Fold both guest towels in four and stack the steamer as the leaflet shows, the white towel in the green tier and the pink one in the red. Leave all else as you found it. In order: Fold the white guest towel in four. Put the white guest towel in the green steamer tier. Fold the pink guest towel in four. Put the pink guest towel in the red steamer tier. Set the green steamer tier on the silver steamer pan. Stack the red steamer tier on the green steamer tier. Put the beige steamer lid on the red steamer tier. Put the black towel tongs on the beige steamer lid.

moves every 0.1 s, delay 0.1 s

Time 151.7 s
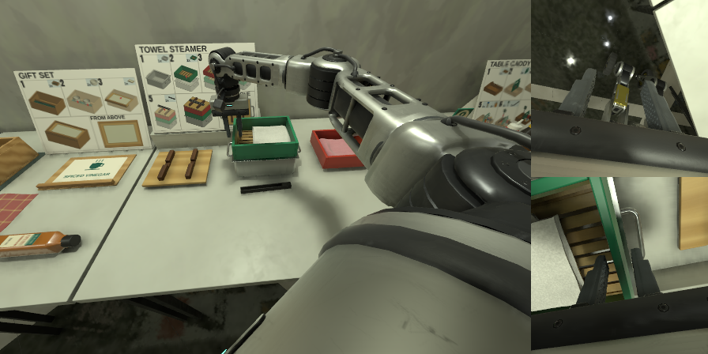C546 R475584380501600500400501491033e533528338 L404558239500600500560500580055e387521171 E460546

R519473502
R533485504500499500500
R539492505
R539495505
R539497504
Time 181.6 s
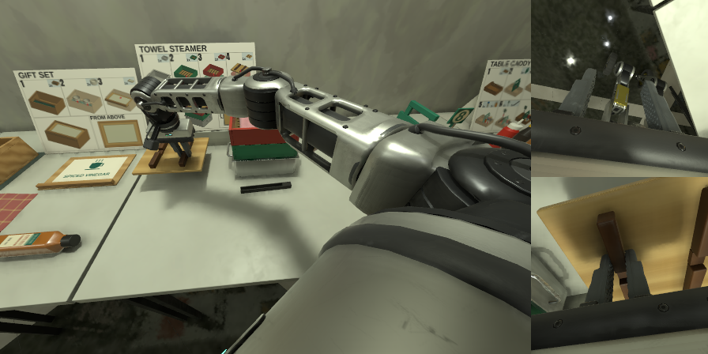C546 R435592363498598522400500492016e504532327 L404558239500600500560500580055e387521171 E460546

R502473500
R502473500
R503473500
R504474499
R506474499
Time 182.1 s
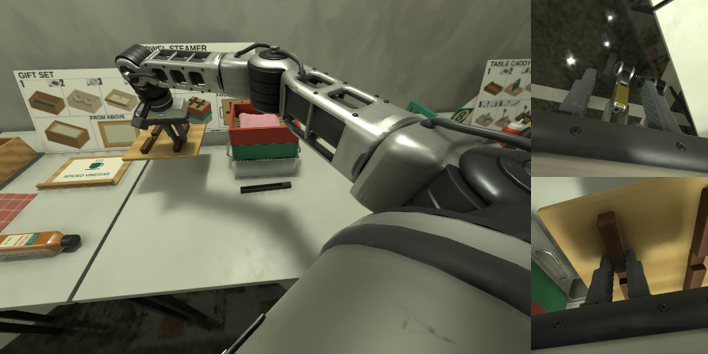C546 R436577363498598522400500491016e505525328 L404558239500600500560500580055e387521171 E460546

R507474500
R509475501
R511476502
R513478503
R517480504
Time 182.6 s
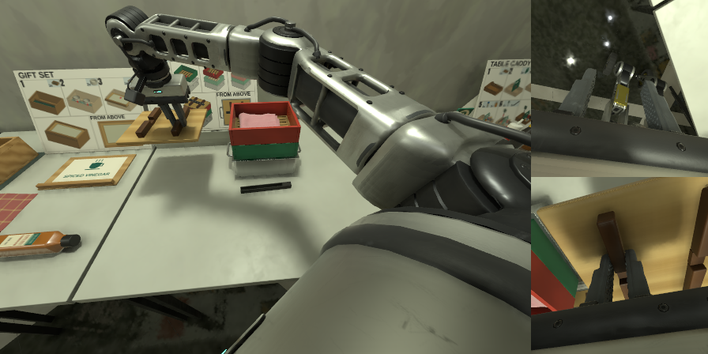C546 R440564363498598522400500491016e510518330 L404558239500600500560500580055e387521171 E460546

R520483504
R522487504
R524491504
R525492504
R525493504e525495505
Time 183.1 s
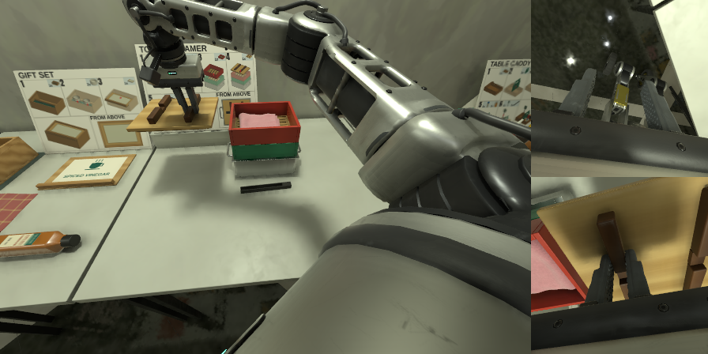C546 R452556365498598522400500491016e521515334 L404558239500600500560500580055e387521171 E460546

R525495505e525496505
R525496506e525499504
R526497506500499501500
R526497505
R525497505
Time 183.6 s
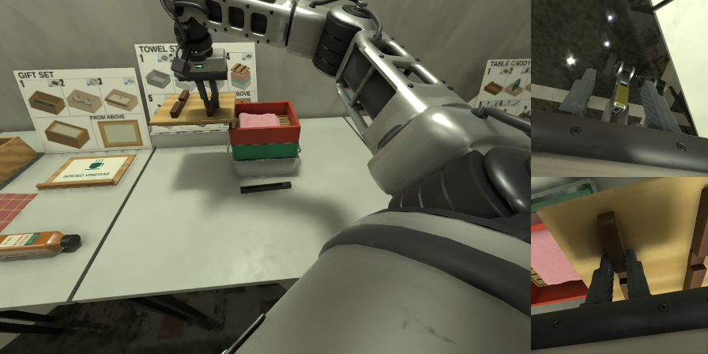C546 R466553368498598522400500491016e535514337 L404558239500600500560500580055e387521171 E460546

R525499505
R525500505
R525500505
R526499505
R526499505
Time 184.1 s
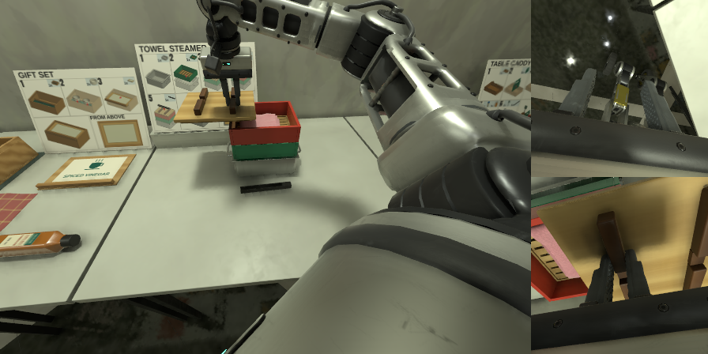C546 R480553371497598522400499491016e548515337 L404558239500600500560500580055e387521171 E460546

R526500505
R525500506
R525500506
R525500505
R525501504
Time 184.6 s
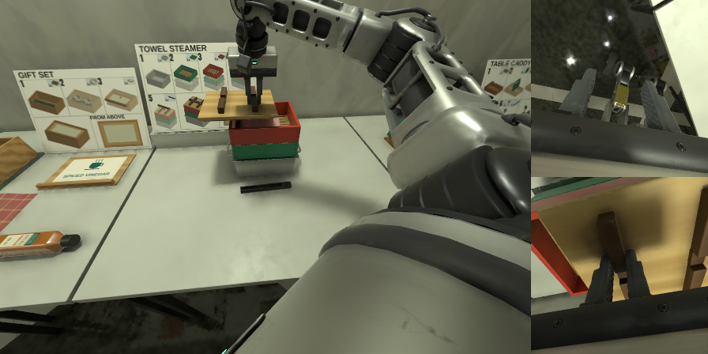C546 R495554374497598522400500490016e561517335 L404558239500600500560500580055e387521171 E460546

R525502504
R523506503
R521510503
R516510503
R511507502
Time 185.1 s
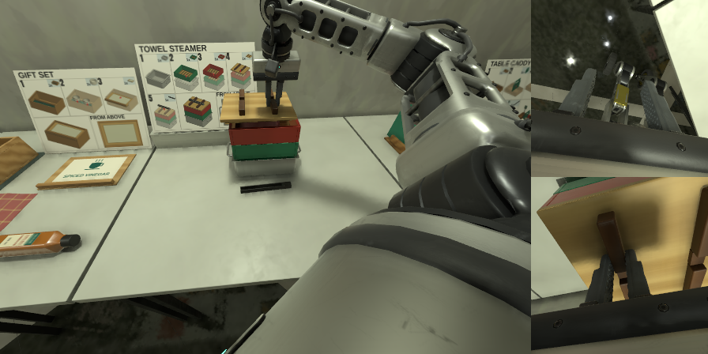C546 R508557376497598522400499491016e571521332 L404558239500600500560500580055e387521171 E460546

R506503500
R502501500
hold
hold
hold
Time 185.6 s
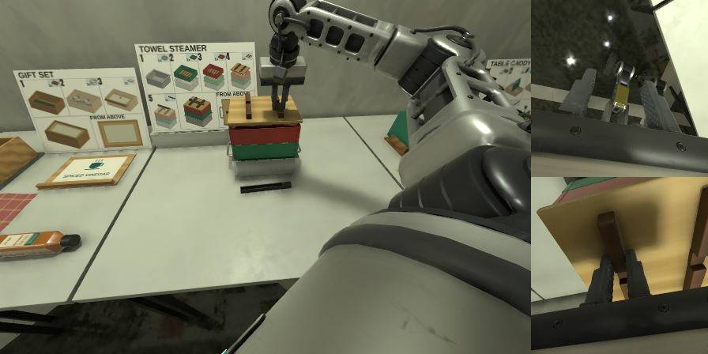C546 R511559377498598522400500491016e574522331 L404558239500600500560500580055e387521171 E460546

hold
R500500500
R500501500
R500503500
R500503500
R500503500
R500503500
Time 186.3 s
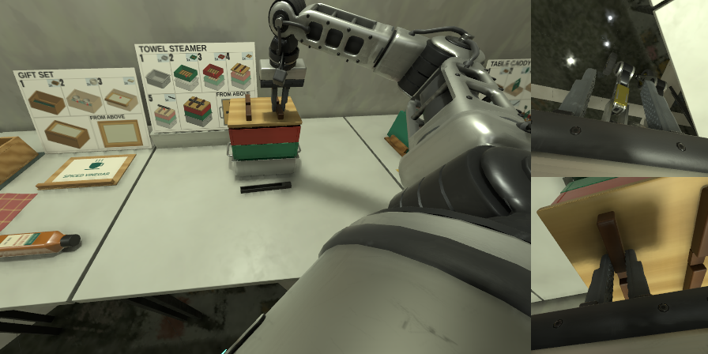C546 R511560377498598522400500491016e574522331 L404558239500600500560500580055e387521171 E460546

R500504500
R500505500
R500506500
R500506500
hold
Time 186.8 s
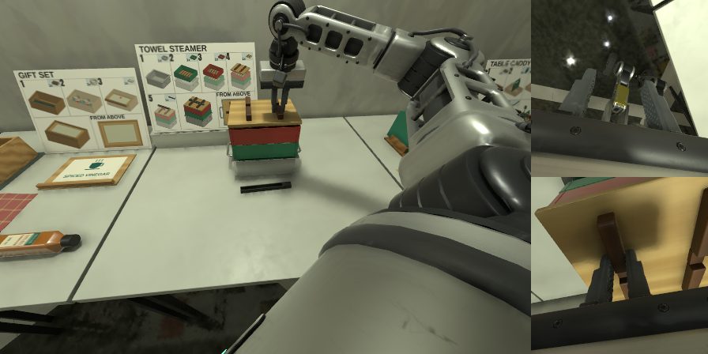C546 R511561378497598522400499491016e574523332 L404558239500600500560500580055e387521171 E460546

hold
R500504500
R500501500
R500499500501500500500
R500496501
R500495503502500500500e499495500
R499496503503500500500
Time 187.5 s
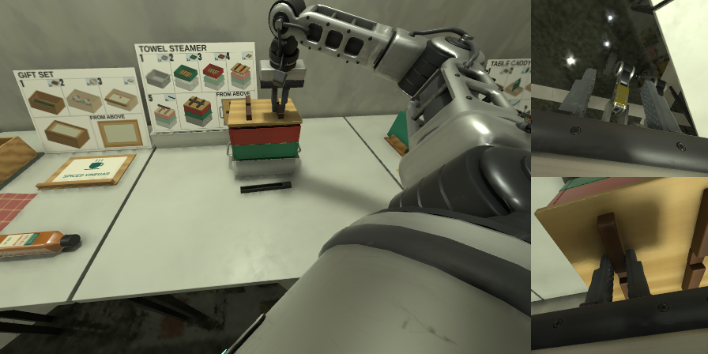C546 R511560378498597523400500491016e574522331 L404558239500600500560500580055e387521171 E460546

R499499501502500501500
R499502500
R500502500
R500502500
R500502500
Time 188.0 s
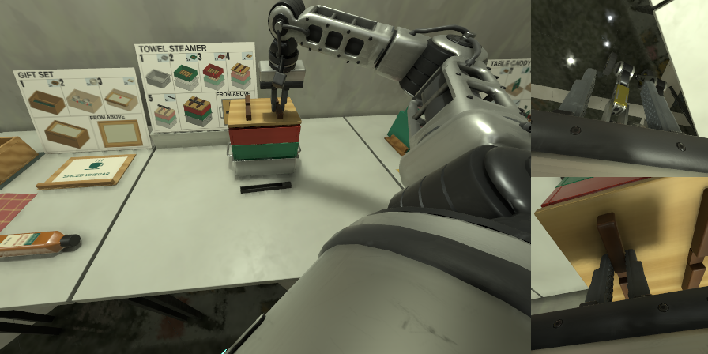C546 R511561378497597525400500491016e574522331 L404558239500600500560500580055e387521171 E460546

R500502500
R500502500
R501503499
hold
hold
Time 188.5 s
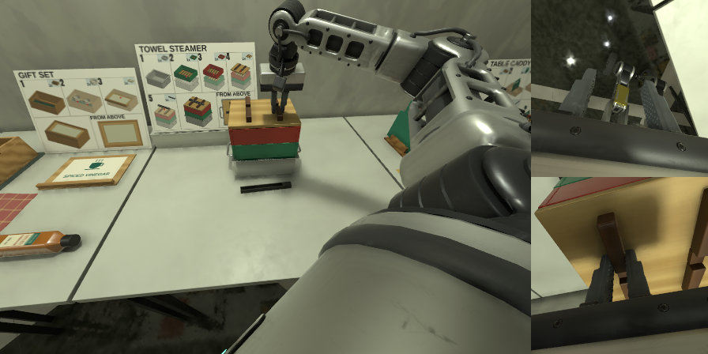C546 R511563379497596526400499490016e575522331 L404558239500600500560500580055e387521171 E460546

R500501500
hold
R500502500499500499515
R500501500499500499506
R501501500499501500518
R500499500
hold
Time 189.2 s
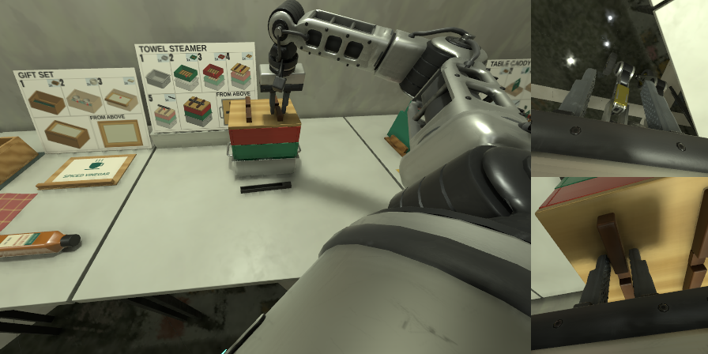C546 R511563379498597525400500491034e575522331 L404558239500600500560500580055e387521171 E460546

hold
R500498500
R500495499
R500490498500499500505
R500485498
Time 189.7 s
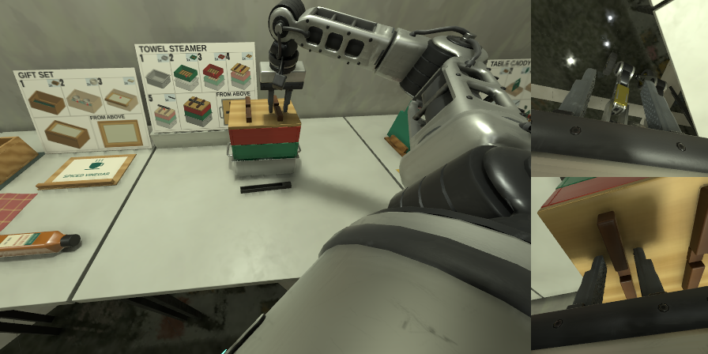C546 R511561378497597525400500491035e575522331 L404558239500600500560500580055e387521171 E460546

R500481499500500500497
R500483499
R500488498
hold
R500498500
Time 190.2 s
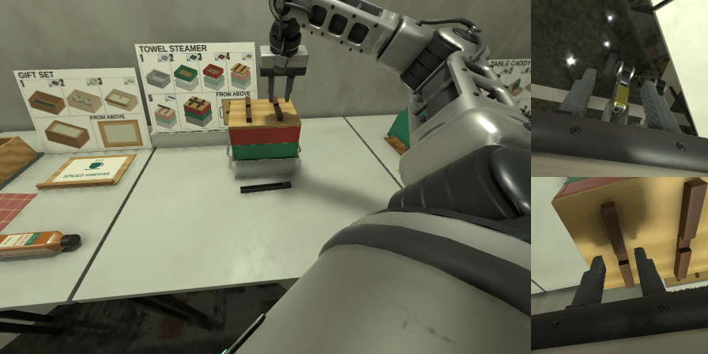C546 R511553377497597525400500491036e574520331 L404558239500600500560500580055e387521171 E460546

hold
hold
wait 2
R499500495499497499500
R499499489499492498500
R498497484499487497500
